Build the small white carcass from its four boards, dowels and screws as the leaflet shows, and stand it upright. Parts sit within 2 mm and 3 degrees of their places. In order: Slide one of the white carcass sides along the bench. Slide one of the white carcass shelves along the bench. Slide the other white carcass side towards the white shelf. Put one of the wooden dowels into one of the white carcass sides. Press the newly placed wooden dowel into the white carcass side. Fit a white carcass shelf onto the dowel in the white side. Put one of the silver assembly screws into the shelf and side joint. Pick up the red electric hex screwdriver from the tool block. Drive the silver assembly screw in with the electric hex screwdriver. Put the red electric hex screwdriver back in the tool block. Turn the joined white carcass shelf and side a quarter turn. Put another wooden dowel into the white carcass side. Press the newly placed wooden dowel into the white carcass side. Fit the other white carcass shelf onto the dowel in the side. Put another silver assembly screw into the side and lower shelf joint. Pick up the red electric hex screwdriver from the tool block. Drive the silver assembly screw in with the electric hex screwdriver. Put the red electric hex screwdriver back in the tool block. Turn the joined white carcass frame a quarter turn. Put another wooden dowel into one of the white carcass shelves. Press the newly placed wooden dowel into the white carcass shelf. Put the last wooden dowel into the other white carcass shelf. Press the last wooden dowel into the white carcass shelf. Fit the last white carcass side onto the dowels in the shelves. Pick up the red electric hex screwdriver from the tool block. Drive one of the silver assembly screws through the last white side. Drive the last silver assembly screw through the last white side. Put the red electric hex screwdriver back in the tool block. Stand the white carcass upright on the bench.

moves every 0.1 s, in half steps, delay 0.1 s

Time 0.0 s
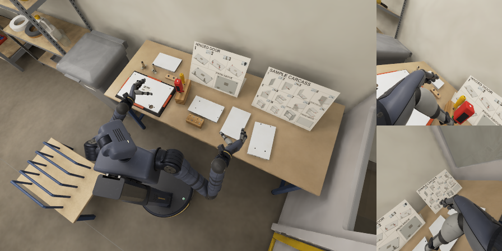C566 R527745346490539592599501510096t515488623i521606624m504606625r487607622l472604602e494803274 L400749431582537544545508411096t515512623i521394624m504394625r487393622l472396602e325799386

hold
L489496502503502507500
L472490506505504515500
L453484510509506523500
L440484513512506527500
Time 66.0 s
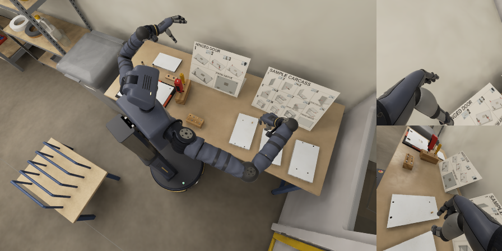C566 R577773361499600500452500588015t515526625i515568626m507543574r490540566l478539560e537727286 L463698486565574517444562446096t515512623i521394624m504394625r487393622l472396602e363734484

B500500438
B500500433
B500500429
B500500426
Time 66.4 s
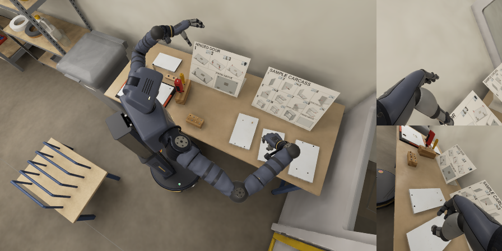C566 R576773330499600500469500595015t515526625i515568626m507543574r490540566l478539560e522727265 L487698475567574504434562457096t515512623i521394624m504394625r487393622l472396602e389734492

R498500498 L500500498500502500500 B500500423
B500500420
B500500418
B500500418
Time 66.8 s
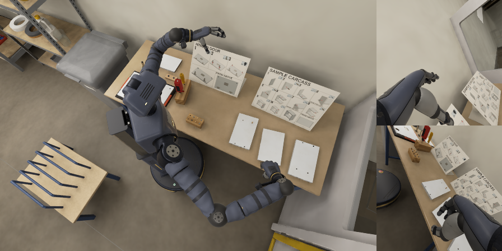C566 R565773293499600500492500600015t515526625i515568626m507543574r490540566l478539560e498727242 L514698454566574488426562475096t515512623i521394624m504394625r487393622l472396602e422734494

B500500417
B500500417
B500500418
B500500421
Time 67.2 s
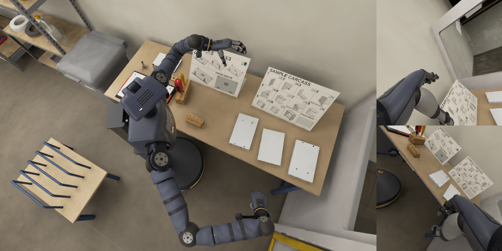C566 R545773256500600500518500598015t515526625i515568626m507543574r490540566l478539560e466727224 L535698426561574472422562494096t515512623i521394624m504394625r487393622l472396602e457734487

B500500423
B500500426
L500498502 B500500429
B500500434
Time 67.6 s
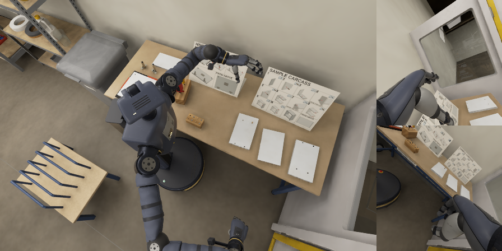C566 R518773228500600501540500591015t515526625i515568626m507543574r490540566l478539560e434727216 L549698395552574458423562513096t515512623i521394624m504394625r487393622l472396602e487734474

B500500439
R502500502 B500500444
L500500502 B500500450
B500500456
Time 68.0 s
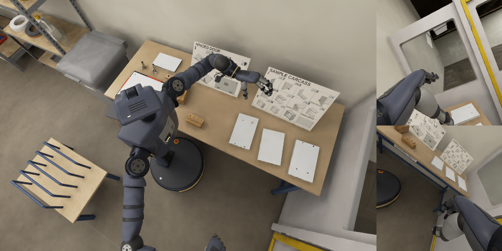C566 R492773211500600501557500582015t515526625i515568626m507543574r490540566l478539560e407727214 L554697369544574449426562527096t515512623i521394624m504394625r487393622l472396602e508734458

L500500502 B500500463
R502498500 B500500469
L500500502 B500500476
B500500484
